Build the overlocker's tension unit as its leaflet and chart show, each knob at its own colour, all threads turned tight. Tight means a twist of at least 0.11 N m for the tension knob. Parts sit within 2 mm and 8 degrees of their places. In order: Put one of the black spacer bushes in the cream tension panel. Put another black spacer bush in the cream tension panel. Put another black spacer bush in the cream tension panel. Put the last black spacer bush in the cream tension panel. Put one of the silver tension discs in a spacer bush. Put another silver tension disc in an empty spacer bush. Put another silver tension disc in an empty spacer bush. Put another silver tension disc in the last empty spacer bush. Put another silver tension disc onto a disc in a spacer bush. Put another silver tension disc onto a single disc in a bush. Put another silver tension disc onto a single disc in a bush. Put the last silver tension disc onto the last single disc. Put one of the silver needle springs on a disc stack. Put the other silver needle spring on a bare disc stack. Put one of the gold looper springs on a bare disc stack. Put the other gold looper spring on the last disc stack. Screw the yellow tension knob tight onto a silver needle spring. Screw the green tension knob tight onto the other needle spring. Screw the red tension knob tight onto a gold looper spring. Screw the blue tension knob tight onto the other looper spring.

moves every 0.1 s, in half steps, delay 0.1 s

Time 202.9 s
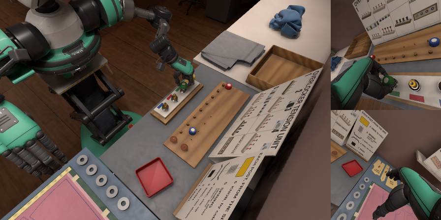C555 R428602296499600501577501436096t515488623i521606624m504606625r487607622l472604602e335595303 L517660398500600500403500523013t517473624i515434625m507455564r490459557l479460552e490627489

L500498500500546500500t501467487r500499499
L499498498500546500500
L499498498498544501500e495452536
L499498498497534499500r499498499l500499500
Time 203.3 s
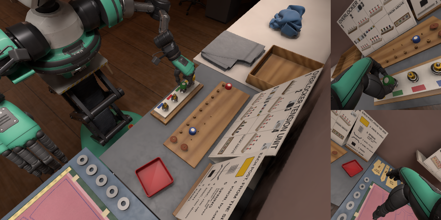C555 R428602296499600500577501436096t515488623i521606624m504606625r487607622l472604602e335595303 L517660399500600500415500553014t518473624i515434625m507455563r490458556l478459551e489618497

L499498498497522499500
L499498498498516501500
L499498498500516500500t498467487
L499498498500516500500
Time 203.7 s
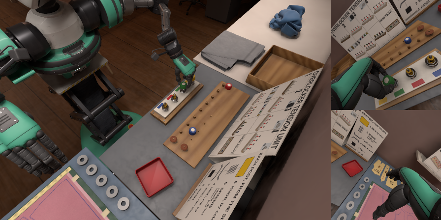C555 R428602296499600500577501436096t515488623i521606624m504606625r487607622l472604602e335595303 L517660399500600500424500565014t518473624i515434625m507455563r490457556l478458551e488614500

L499498498500516500500
L499498498500516500500
L499498498500516500500
L499498498500516500500
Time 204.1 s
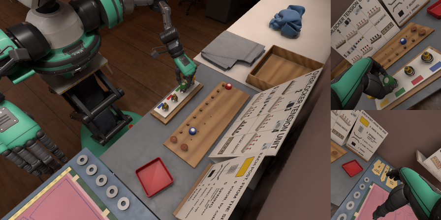C555 R428602296499600500577501436096t515488623i521606624m504606625r487607622l472604602e335595303 L517660399500600500433500574014t518473624i515434625m507455563r490457556l478458551e488612501

L500500500500496500500
hold
Lt497467487
hold
